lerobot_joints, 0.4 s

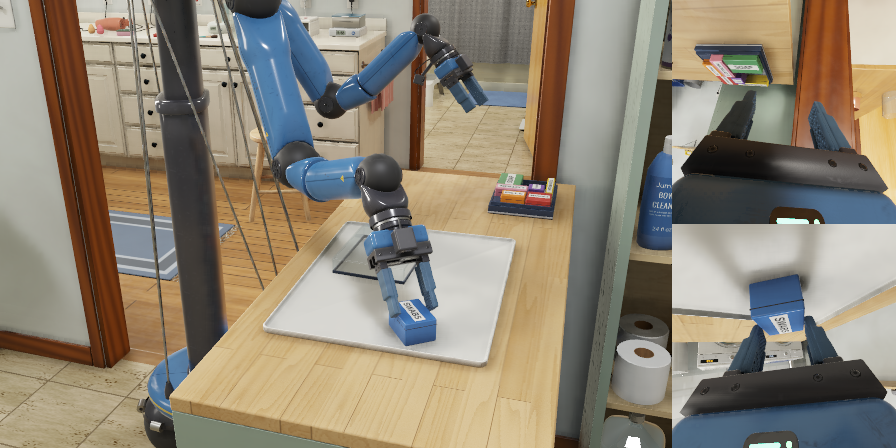R joints 65 23 86 -8 -68 12, 326 -800 55, 16 -65 -74, 97 24 0, 52. L joints -22 26 109 9 -95 -10, 605 -39 187, 51 -39 -77, 60 80 0, 70. Torso joints 668. Base. Camera 154 -1770 611, 5 92 -39, 100 -6 -2
{"right_j1.pos": 64.5, "right_j2.pos": 22.6, "right_j3.pos": 86.4, "right_j4.pos": -8.3, "right_j5.pos": -67.6, "right_j6.pos": 11.9, "right_grip.pos": 55, "left_j1.pos": -22.4, "left_j2.pos": 25.8, "left_j3.pos": 108.7, "left_j4.pos": 9.4, "left_j5.pos": -95.3, "left_j6.pos": -10.3, "left_grip.pos": 74, "t1.pos": 668.3, "forward.pos": 0.0, "left.pos": 0.0, "turn_left.pos": 0.0}

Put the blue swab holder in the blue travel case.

{"right_j1.pos": 65.0, "right_j2.pos": 23.1, "right_j3.pos": 92.4, "right_j4.pos": -3.8, "right_j5.pos": -73.4, "right_j6.pos": 5.1, "right_grip.pos": 37, "left_j1.pos": -22.3, "left_j2.pos": 25.8, "left_j3.pos": 108.8, "left_j4.pos": 9.4, "left_j5.pos": -95.4, "left_j6.pos": -10.3, "left_grip.pos": 74, "t1.pos": 668.3, "forward.pos": 0.0, "left.pos": 0.1, "turn_left.pos": 0.0}
